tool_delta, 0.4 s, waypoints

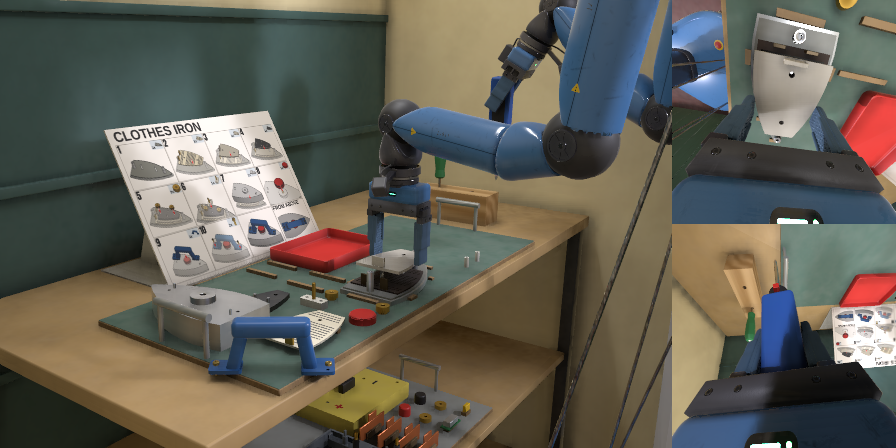R 340 138 1528, -45 86 22, -44 0 -90, 46. L 108 362 1175, 0 100 0, -81 0 59, 78. Base. Camera 427, 0 26 97, 100 -1 0

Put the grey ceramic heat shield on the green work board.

R500500499500500500490 L451510482500500500491 B500500500
